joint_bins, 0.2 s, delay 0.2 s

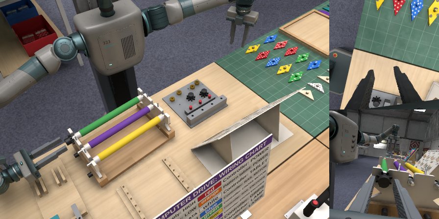R joints 43 78 -54 82 -9 97 -102, 455 -418 979, -16 99 0, 99 16 0, 42. L joints 115 83 -83 117 109 -116 -21, 397 497 1060, 0 0 -100, 87 50 0, 45. Torso joints 607. Base. Camera 1224 -318 1902, -58 28 -76, 49 87 -6

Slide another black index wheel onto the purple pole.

135 134 136 138 112 121 143 83 126 130 127 130 126 131 127 90 133 128 128 128
